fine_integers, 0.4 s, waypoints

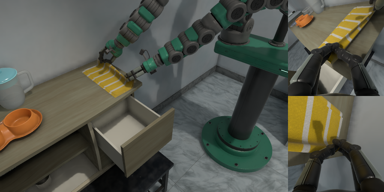R 730 -624 844, 33 -61 -72, 18 -71 68, 0, tips 0 0 144, 12 -1 146, -12 8 149. L 741 -405 843, 69 -55 -47, -73 -55 -42, 0, tips 0 1 145, 12 1 146, -12 -9 148. Camera 1279 233 1407, -55 -55 -64, -70 72 -2
73009,-62409,84432,23720,3819,3261,0,0,2,14394,1152,-121,14605,-1152,820,14874,74090,-40541,84350,21848,-14456,15579,0,0,98,14503,1152,97,14613,-1152,-851,14815

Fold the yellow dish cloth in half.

78682,-62751,90301,23672,3831,3272,0,0,1803,13395,1152,-1623,13805,-1151,-1380,13775,79958,-40707,90321,21849,-14438,15599,0,0,-2004,13202,1152,1704,13711,-1152,1250,13714
